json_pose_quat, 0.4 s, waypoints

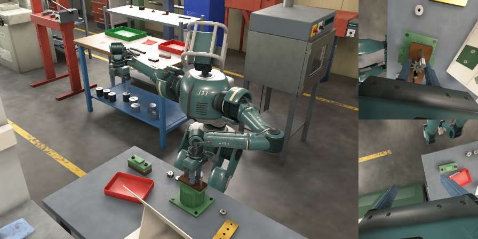R 308 -330 1165, 0 0 -100, 0 100 0, 110. L 407 248 942, -1 0 -100, 100 1 -1, 33. Base. Camera 1287 913 1867, -66 -57 -50, -65 76 0
{"right": {"position": [0.308, -0.330, 1.165], "rotation": [0.000, 0.000, 1.000, 0.000], "gripper": 0.110}, "left": {"position": [0.407, 0.248, 0.942], "rotation": [0.003, -0.703, -0.711, 0.001], "gripper": 0.033}, "base": [0.000, 0.000, 0.000]}

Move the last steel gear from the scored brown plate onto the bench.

{"left": {"position": [0.407, 0.248, 1.020], "gripper": 0.000}}
